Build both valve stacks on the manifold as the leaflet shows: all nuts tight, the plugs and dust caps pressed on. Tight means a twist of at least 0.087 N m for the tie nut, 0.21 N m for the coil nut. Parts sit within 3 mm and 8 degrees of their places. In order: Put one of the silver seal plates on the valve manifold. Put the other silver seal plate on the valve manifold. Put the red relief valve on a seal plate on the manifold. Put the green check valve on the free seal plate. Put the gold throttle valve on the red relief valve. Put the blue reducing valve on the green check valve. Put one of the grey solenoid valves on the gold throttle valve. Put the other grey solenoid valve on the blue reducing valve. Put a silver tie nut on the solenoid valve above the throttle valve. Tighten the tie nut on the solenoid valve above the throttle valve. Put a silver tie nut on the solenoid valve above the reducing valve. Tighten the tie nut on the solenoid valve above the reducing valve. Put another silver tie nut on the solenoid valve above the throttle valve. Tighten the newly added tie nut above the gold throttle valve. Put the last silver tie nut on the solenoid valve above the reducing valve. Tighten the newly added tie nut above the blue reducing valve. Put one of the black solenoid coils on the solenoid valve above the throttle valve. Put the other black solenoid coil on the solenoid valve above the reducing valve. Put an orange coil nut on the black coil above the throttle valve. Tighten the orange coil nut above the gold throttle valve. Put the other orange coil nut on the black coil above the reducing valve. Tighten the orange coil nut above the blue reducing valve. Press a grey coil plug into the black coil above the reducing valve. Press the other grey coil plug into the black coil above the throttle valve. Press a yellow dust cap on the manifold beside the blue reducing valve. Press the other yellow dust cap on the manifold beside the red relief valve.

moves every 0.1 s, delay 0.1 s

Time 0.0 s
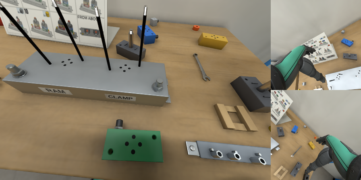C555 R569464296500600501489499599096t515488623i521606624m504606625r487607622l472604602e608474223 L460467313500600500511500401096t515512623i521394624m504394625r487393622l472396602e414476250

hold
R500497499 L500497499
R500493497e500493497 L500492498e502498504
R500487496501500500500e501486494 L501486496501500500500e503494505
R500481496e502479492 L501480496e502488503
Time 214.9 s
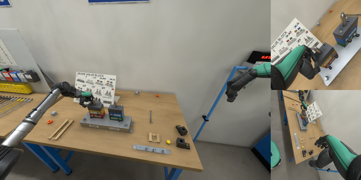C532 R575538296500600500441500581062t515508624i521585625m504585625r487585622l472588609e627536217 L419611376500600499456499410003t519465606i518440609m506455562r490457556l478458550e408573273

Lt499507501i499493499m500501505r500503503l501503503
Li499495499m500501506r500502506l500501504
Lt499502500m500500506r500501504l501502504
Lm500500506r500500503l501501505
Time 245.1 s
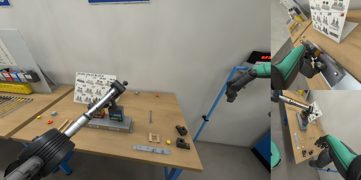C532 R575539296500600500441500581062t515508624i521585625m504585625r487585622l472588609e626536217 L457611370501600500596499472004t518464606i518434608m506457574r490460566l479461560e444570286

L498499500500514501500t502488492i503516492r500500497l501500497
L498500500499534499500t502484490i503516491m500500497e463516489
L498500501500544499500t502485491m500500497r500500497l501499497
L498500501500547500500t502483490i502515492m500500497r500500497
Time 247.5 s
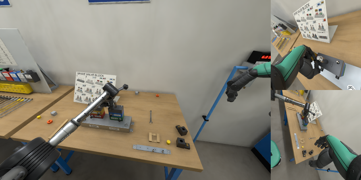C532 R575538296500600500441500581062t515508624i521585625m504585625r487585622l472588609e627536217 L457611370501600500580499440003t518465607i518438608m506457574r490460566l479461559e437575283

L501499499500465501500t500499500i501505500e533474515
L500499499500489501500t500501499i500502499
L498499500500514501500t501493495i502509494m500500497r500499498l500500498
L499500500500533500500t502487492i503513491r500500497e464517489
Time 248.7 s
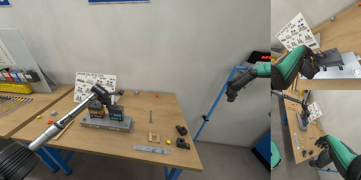C532 R575538296500600500441500580062t515508624i521585625m504585625r487585622l472588609e627536217 L456611371499600499502499400000t517463605i518443608m507456566r490460559l479460553e413577274

L502500500500546499500t502488493i503514492
L502500500500546499500t501490494i502512493m500499498r500499499
L502499499501532499500t501495498i501506498m500499500
L502499499501510499500t501500500i501500500m500500501r500500501l500501501
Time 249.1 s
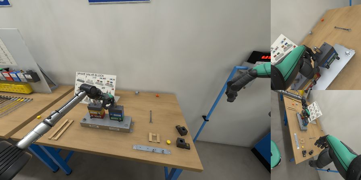C532 R575538296500600500441500581062t515508624i521585625m504585625r487585622l472588609e627536217 L456611371500600500442500419000t517463605i518442608m507456563r490459557l479459552e412574275

L501500498499483500500t500501500i500499500r500501501e502510495
L500500498499459500500t501502500i500498500
L500500498500446500500t500503500i500498500
L500500499500442501500t500505501i500497499
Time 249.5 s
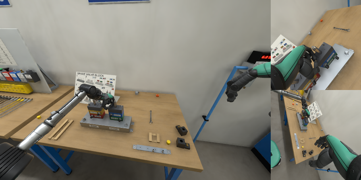C532 R575538296500600500441500581062t515508624i521585625m504585625r487585622l472588609e627536217 L457611370500600499470499405001t518465606i519440608m507456565r491460558l478460553e413578273

L500499500500441501500t500506501i499494499m500501505r500500503l500500502
L500499500500441501500t500502500i499499499m500500510r499500508l501501506
L500499500500441501500t500495500i499500500l501501506
L501499500500441501500t500495500i499500500
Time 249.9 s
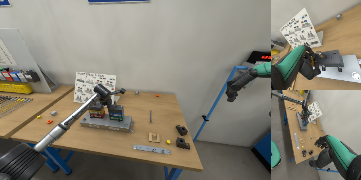C532 R575538296500600500441500581062t515508624i521585625m504585625r487585622l472588609e627536217 L457611370501600499540499408008t518470606i518436608m507457569r490460561l478461555e422580276

L501498500500443501500t500496500i500499500
L502499499500447502500t500498500e550470521
L501499498500465502500t501500499i501504499m500500499
L500498499500489502500t501493496i502510496m500500497r500500497l500499498
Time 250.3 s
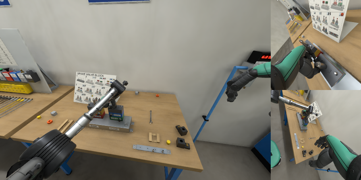C532 R575538296500600500441500580062t515508624i521585625m504585625r487585622l472588609e627536217 L457611370501600500596499472004t517465606i518436608m507456575r490460566l479461559e445570286

L498500500500515500500t502487491i503516491l500500497
L498499501500534500500t502483489i503516490m500500497e463517489
L498499500500543500500t502485491i503515492m500500497r500500497l501499498
L498500500500546500500t502483490i503516491m500500497l501499498
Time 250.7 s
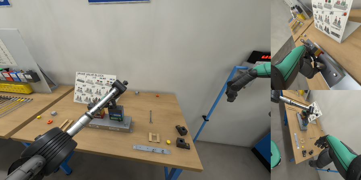C532 R575538296500600500441500580062t515508624i521585625m504585625r487585622l472588609e627536217 L457611370500600500585500447000t518463605i519441606m507456571r490460563l479461557e433575282

L499500501500547499500m500500497r500500497l501499498
L499500501500547499500t503483489i504517490m500500497r500500497l500500498
L500500501500547499500m500500497l500500498
L500500501501546499500i503517490m500500497r500499497l500500498
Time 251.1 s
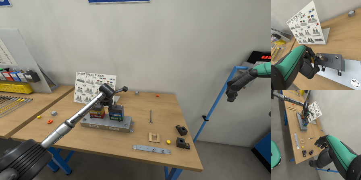C532 R575538296500600500441500581062t515508624i521585625m504585625r487585622l472588609e627536217 L457610370500600499534499406000t518462605i518441607m507456567r490460560l479460554e419579276

L501500501501546499500
L501500501500547499500t502484490i503515491m500499497r500499498l500499498
L502500501500547500500t502485490r500499498
L502500501501546499500t502486491i503514492
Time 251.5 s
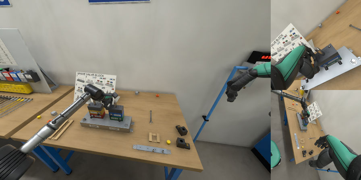C532 R575538296500600500441500581062t515508624i521585625m504585625r487585622l472588609e627536217 L456610371500600499469499405000t518462606i519441607m507455564r490459557l478459552e412576274

L502500500501533499500r500499499l500499499
L502499500501515499500t502487492i503513492r500498499l500499500
L502499499500504500500
hold
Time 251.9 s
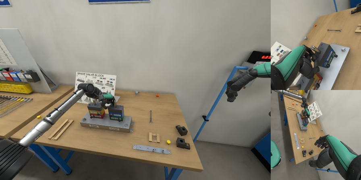C532 R575538296500600500441500581062t515508624i521585625m504585625r487585622l472588609e627536217 L457611371500600500436500423000t517462606i518442607m507455563r490457556l478458551e413574275

Lt502489493i502511493
L502500499500497500500t501495497i501505497
L503500499500493500500t500501500i500500501
L502500499499479501500t500501500i500499500
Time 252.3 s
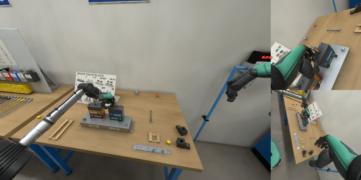C532 R575538296500600500441500581062t515508624i521585625m504585625r487585622l472588609e627536217 L457611371500600500436500423000t517463606i518442607m507455563r490456555l478458551e413574275

L501500499499461501500t500502500i499498500
L500500499499448501500t501502501i500497500
L500500499500443501500t500504500i499496500
L500500499500441501500t500506500i499495500m500501505r500500503l501502503
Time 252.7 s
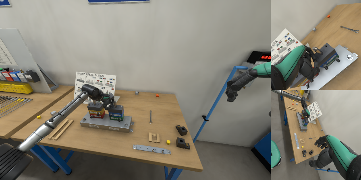C532 R575538296500600500441500581062t515508624i521585625m504585625r487585622l472588609e627536217 L457611370501600498488498401003t517465606i518439607m507455563r490456555l478458551e415578274

L499499500501441501500t500504501i500498500m500502510r500502506l501503507
L500498500501441502500t500496500i500504500m499501511r500503510l501503508
L500498500500441502500t500495500i500504500
L501498499500443502500i500504501l500500503
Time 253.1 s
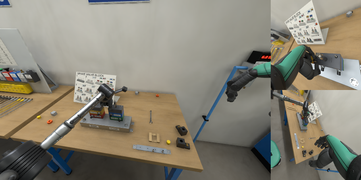C532 R575538296500600500441500581062t515508624i521585625m504585625r487585622l472588609e627536217 L457611370502600499565498424005t517467607i518438608m506457573r490459563l479461558e431577281

L501498499500446502500t500498500i500500501e551471522
L501498499500462502500i500499500
L500497499501486502500t500499500i500500499e510485507
L498498500501511501500t500498500
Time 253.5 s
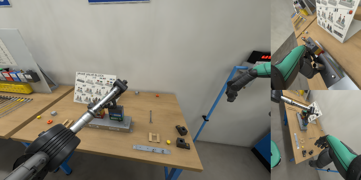C532 R575538296500600500441500580062t515508624i521585625m504585625r487585622l472588609e626536217 L457611369501600499597499476002t517464606i518438608m506457574r490460566l479461560e444569286

L497499501501531500500t501500499i501505498m500500499l500500499
L498500500500543500500t501494495i502510495m500500497r500500497l501500498
L499500500500546500500t502486491i503516491l501500497
L500500501500546500500t502483489i503518489m500500497r500500497
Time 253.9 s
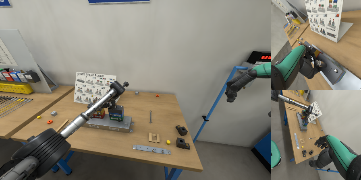C532 R575538296500600500441500580062t515508624i521585625m504585625r487585622l472588609e627536217 L457611370500600499576499435000t518463605i519441607m506457572r490460565l479461559e429576281

L500499501501546499500m500500497r500500497l501500497
L501499501500547499500t503483490i502518489m501500497r500500497
L501499501500546499500t504483489m501500497r500500497l501499498
L501500501500546499500m500500497r500500497l500500498
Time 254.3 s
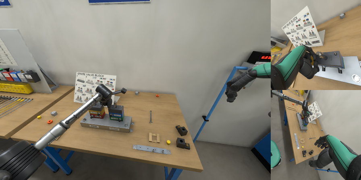C532 R575538296500600500441500581062t515508624i521585625m504585625r487585622l472588609e627536217 L457611370500600499520499402000t516462605i519441608m506457569r490460561l479461555e416577275

L502500501500546500500
L502499501500546500500t504484490i503517489m500500497r500499497l500500498
L503499501500546499500t504485491i503516490m500500497r500500498
L503499500501533499500t502493496i501508496m500500499r500500499
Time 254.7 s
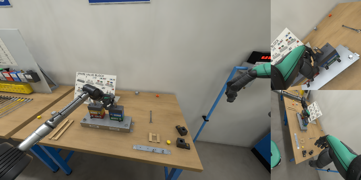C532 R575538296500600500441500581062t515508624i521585625m504585625r487585622l472588609e627536217 L457611371499600499456499410000t516463606i518441608m506456565r491459558l479461553e412574275

L502499500501513500500t500499500i501500500m500500502r500501501l500500501
L502499499500486500500t500501500i501498500e500507496
L501500498499461501500t500501500i500497500r500500501
L500501498499447501500t500502501i500497500e508515495
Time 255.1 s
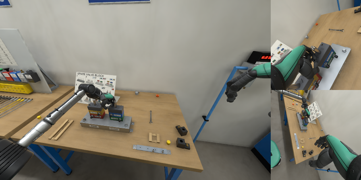C532 R575538296500600500441500580062t515508624i521585625m504585625r487585622l472588609e627536217 L457611371500600499451500413001t516465606i519441608m506456566r491460559l479461553e412576274

L499499500500442501500t500503500i500496500
L499500500500441501500t500506501i499496500m500500503r500500503l500500502
L499500499500441501500t501504500i499499500m500500508r500500504l500500504
L500499499500441502500t502495500i500505500r499500507l500500506
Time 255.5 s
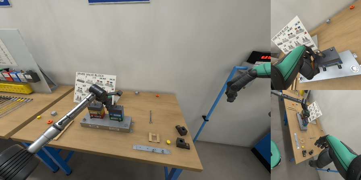C532 R575538296500600500441500581062t515508624i521585625m504585625r487585622l472588609e627536217 L457611370501600499529498404007t516469607i518436608m506457568r491460560l479461555e422580276

L500499499500441502500t501495500i500505500
L501498499500442502500i500505500
L501499498500446502500i500504500e549471522
L501498498500462502500t500499500i500500499e531471517
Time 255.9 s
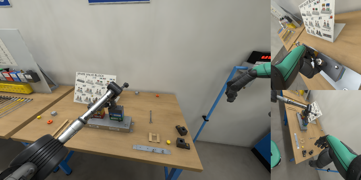C532 R575538296500600500441500581062t515508624i521585625m504585625r487585622l472588609e627536217 L457611370502600500589498455001t517465607i518440608m506457574r490460566l478461560e442573285

L499498498500486502500i500500499
L498498498500511501500t500502500i500502499
L498499499500531501500t501494496i502510496m500500498r500500498l501500498
L498500500501542500500t502487491i503517491m500500497r500500497
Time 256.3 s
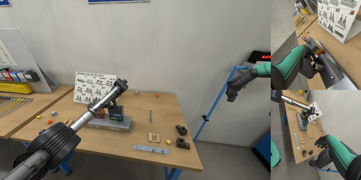C532 R575538296500600500441500581062t515508624i521585625m504585625r487585622l472588609e627536217 L457611370501600499593499463001t517465607i518440608m506456575r490460566l478461560e438573284

L499500500501546500500t503482488i505520487m500500497l501500497
L500499500500546500500t502486491i503516489m500500497r500500497
L501499501500546500500t501485491i502517489m500500497r500500497l501500497
L501499501500546499500m500500497
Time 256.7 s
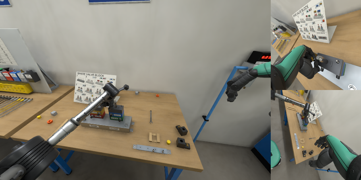C532 R575538296500600500441500580062t515508624i521585625m504585625r487585622l472588609e627536217 L457611370500600499551499414000t518463605i518442608m507456571r490460563l479461557e422578277

L501499501500546499500t501486492i503516490m500500497r500500497l500500498
L502499501500546499500t502487492m500500497l500500498
L502499500500546499500t501489493i502514491m500500497r500499497l500500498
L503499500500546499500t501490494i501513492m500500497l500499498
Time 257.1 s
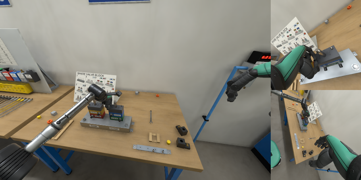C532 R575538296500600500441500581062t515508624i521585625m504585625r487585622l472588609e627536217 L457611371500600499487499401000t518462606i520442608m507456567r490460559l479461554e413577274

L503499500501546499500t501491495i501512493m500500497
L503498500501533499500t501496498i499506497m500500499
L502498500501512500500t502500500i496499500m500500502r500501501l500501501
L499499500500486501500t502500499i500498500
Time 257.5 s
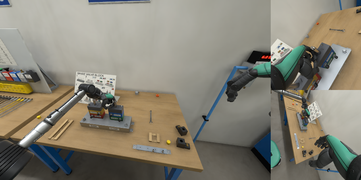C532 R575538296500600500441500581062t515508624i521585625m504585625r487585622l472588609e627536217 L457611371500600500438500421000t516464606i519443608m507456564r490459558l478460552e413574275

L499500499499463501500t501500499i499496500
L499501499499449500500t501501500i500496500
L499500499500443500500t501503500i500496500
L500500499500441501500t500507501i499494500m500500503r500500503l501500502e522504509
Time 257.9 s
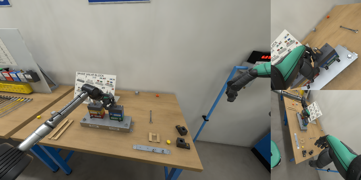C532 R575538296500600500441500580062t515508624i521585625m504585625r487585622l472588609e627536217 L457611370501600499486499401002t517465606i519439608m507456566r490460559l478461553e414578274

L500500500500441501500t500506500m500500505l500500503
L500499500500441502500t500495501i499505500m500500507r500499507l501500506
L499500499500441502500t500495500i500505500
L500498499500443502500t500496500i500505500
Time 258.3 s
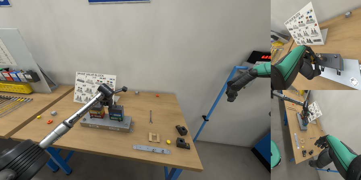C532 R575538296500600500441500581062t515508624i521585625m504585625r487585622l472588609e627536217 L457611370502600499563498423006t518468607i518438608m507457572r490460564l479461558e430577281

L501499499499445501500t500498500i500504500l500500501e553473521
L501499498500460502500t500499500i500501500
L500498498500484502500t500499500e513485507
L499499499500509501500t500498500
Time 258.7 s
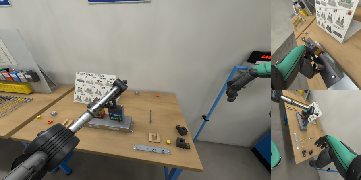C532 R575538296500600500441500581062t515508624i521585625m504585625r487585622l472588609e627536217 L457611370501600500597499475001t518464607i518440609m507456574r490460566l479461560e444569286

L497499500500529501500t500500499i501505498r500500499l500500499
L498500500500541500500t501494495i502511494m500500498r500500497l500500498e456518485
L499500500501546500500t502488491i503516490m500500497l501500497
L500500500501546500500t502484490i504517489m500500497r500500497
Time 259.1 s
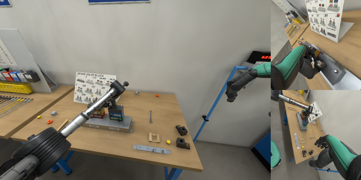C532 R575538296500600500441500581062t515508624i521585625m504585625r487585622l472588609e627536217 L457611370500600499577499437000t518464605i519442608m507456573r490460564l479461558e429575282

L500499500500546499500i504517489m500500497r500500497l501499497
L500499500500546499500t502484491i504518489m500500497r500500497
L501499500500546499500m500500497r500500497l500500498
L501499500500546499500t502485491i504517489m500500497r500500497l500500498
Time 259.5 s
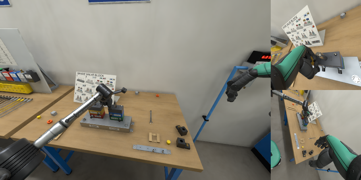C532 R575538296500600500441500580062t515508624i521585625m504585625r487585622l472588609e627536217 L457611370500600499522499402000t518463605i518442608m507456569r490460561l479460555e415576275

L501499501500546499500t502486492i504516490m500500497l500500498
L502499501500546499500t502487492m500500497r500499497l500499498
L502499500501546499500t502488493i503515491m500500497l500499498
L502498500501536499500i503514491m500499498
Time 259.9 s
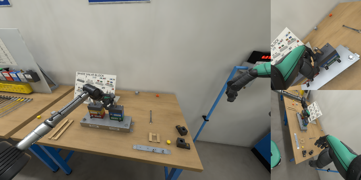C532 R575538296500600500441500581062t515508624i521585625m504585625r487585622l472588609e627536217 L457611371500600499457499410000t517463606i518442608m507456565r491459558l479460553e411573275

L501498500501519499500i503513492m500499498r499499499l500499499
Lt503489494l500499499
Lt503490494i502511493r499499499
Lt503490495i502510494r500499499
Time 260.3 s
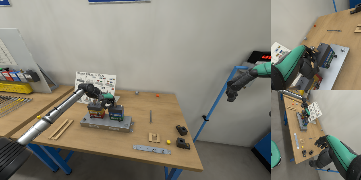C532 R575538296500600500441500581062t515508624i521585625m504585625r487585622l472588609e627536217 L457611371500600500436500423000t516464606i518443608m507455563r490458557l478458551e412573276

L501498499500498501500t502495497i501505497
L501497499500495501500t500499500i500501500r500500501
L500498499499482501500t500501500i500499500r500501501e500507496
L499498499499463501500t500502500i500498500
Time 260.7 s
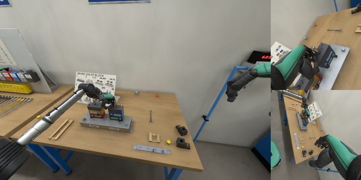C532 R575538296500600500441500581062t515508624i521585625m504585625r487585622l472588609e627536217 L457610371500600500440500420000t516464606i518443608m507455563r490458556l478458551e412574275

L499499498499448501500t500502499i500497499e507514495
L499500499500442501500t500503501i500497499
L499500499500441501500t500506500i499493499m500501504r500500502l500500502
L499500500500441501500t501505501i499493500m500501506r500501506l500501503
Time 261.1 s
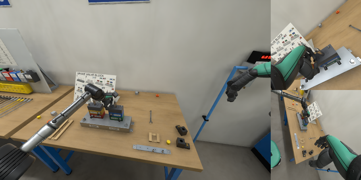C532 R575538296500600500441500580062t515508624i521585625m504585625r487585622l472588609e627536217 L457610370501600498507498400005t516467606i518439608m507455563r490459557l478458551e417578275

L500499500500441502500t502495500i500499500m499501511r500501509l501503508
L500499499500441502500t501495500i500500501
L501499499500443502500i499500500m500500505
L501499499500446502500t500498500i500499500e551472521
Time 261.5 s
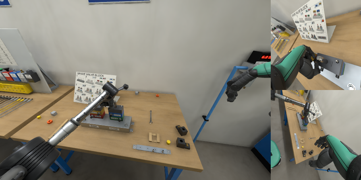C532 R575538296500600500441500581062t515508624i521585625m504585625r487585622l472588609e627536217 L457610370502600499578498438005t517466606i518435608m506457574r490460566l479461559e436576283

L501498499500461502500t500499500
L499498499500484502500e512484508
L498500499500509501500t500499500
L497500500500530500500
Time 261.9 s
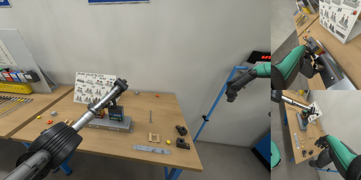C532 R575538296500600500441500581062t515508624i521585625m504585625r487585622l472588609e626536217 L457610370501600500597499474004t517464606i518434608m506457574r490460566l479461559e442570286

L497500500500542500500
L498500500500546500500t500503500i500501500
L499500501500547500500t501498498i501506498m500500499r500500499l500499499
L499499501500547499500t502491494i502512495m500500497r500500497l500499498
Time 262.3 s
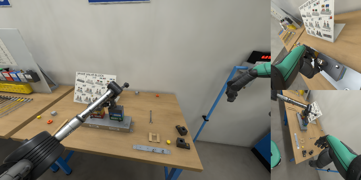C532 R575538296500600500441500580062t515508624i521585625m504585625r487585622l472588609e627536217 L457610370500600499566499425005t517465607i518435608m506457574r490460566l479461559e426577280

L499499501501546499500t502483489i503517490l501500497
L499499501501546499500t502483490i503514492m500500497r500500497l501500497
L500499502501547499500i503514492m500500497r500500497
L500499502500547499500i503515492m500500497r500500497l500500498
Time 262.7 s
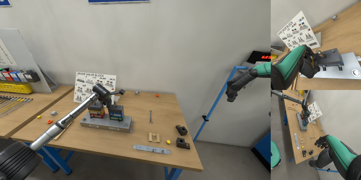C532 R575538296500600500441500580062t515508624i521585625m504585625r487585622l472588609e627536217 L457610370499600499506499400000t518462605i518440606m507457571r490460563l479461556e414577274

L501499502500547499500t502484489m500500497r500500497l500500498
L501499502501546499500t502483489i504517490m500500497r500500497l500500498
L502499502501536499500m500500497l500499498
L502499501501519499500m500500497r500499497l500499498
